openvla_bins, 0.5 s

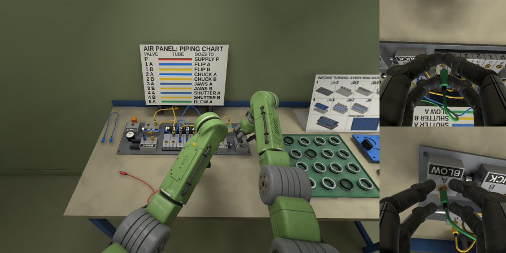R 253 49 866, -4 53 85, -98 13 -13, 16, tips 18 -16 147, 18 16 147, -18 16 147, -18 -16 147. L 56 89 752, -1 32 95, -100 0 -1, 0, tips 18 6 146, 18 -7 146, -18 -9 147, -18 15 147. Base. Head 0 46. Camera 749, 0 -70 -72

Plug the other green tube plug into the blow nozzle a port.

128 128 128 128 128 128 14 128 132 128 128 124 128 128 124 128 128 133 128 128 128 128 128 128 128 1 128 128 128 128 128 128 128 128 128 128 128 128 128 128 128 128 128
